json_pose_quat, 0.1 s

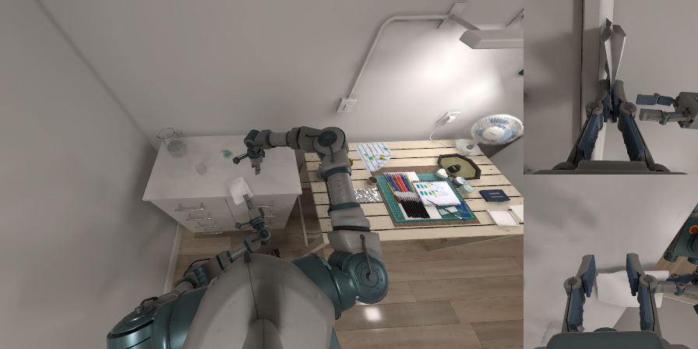R 567 -121 934, 0 -1 -100, -99 -17 0, 38. L 452 -40 857, 98 17 -5, 4 2 100, 2. Base. Head -15 58. Camera 64 -20 1699, 51 -14 -85, -26 -97 0
{"right": {"position": [0.567, -0.121, 0.934], "rotation": [0.003, 0.765, -0.644, 0.002], "gripper": 0.038}, "left": {"position": [0.452, -0.040, 0.857], "rotation": [0.447, 0.462, 0.556, 0.527], "gripper": 0.002}, "base": [0.000, 0.000, 0.000], "head": [-0.262, 1.011]}

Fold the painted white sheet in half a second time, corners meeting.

{"right": {"position": [0.566, -0.121, 0.934]}, "left": {"position": [0.452, -0.040, 0.851], "rotation": [0.446, 0.463, 0.557, 0.526], "gripper": 0.000}, "head": [-0.259, 1.012]}
